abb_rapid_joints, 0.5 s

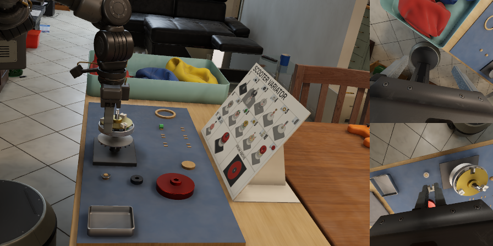R joints 28 124 -47 112 -66 23 116, 218 -659 154, 0 1 -100, 35 94 1, 15. L joints 150 -3 -113 102 -47 53 -156, 386 -28 324, 0 0 -100, 0 -100 0, 110. Torso joints 596. Base. Camera -190 -1580 623, 52 75 -40, 85 -52 13
T_ROB_R: MoveAbsJ [28.4,123.8,-46.9,111.9,-65.9,22.6,116.1], vmax, fine, tool0;
T_ROB_R: g_MoveTo 15.4;
T_ROB_L: MoveAbsJ [150.1,-3.1,-112.6,102.5,-46.8,52.8,-155.6], vmax, fine, tool0;
T_ROB_L: g_MoveTo 110.0;
Set_torso [595.9];
Set_base [0.0,0.0,0.0];

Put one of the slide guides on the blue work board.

T_ROB_R: MoveAbsJ [27.3,120.0,-55.7,96.5,-62.3,23.7,102.4], vmax, fine, tool0;
T_ROB_R: g_MoveTo 12.8;
T_ROB_L: MoveAbsJ [150.2,-3.1,-112.6,102.4,-46.9,52.8,-155.6], vmax, fine, tool0;
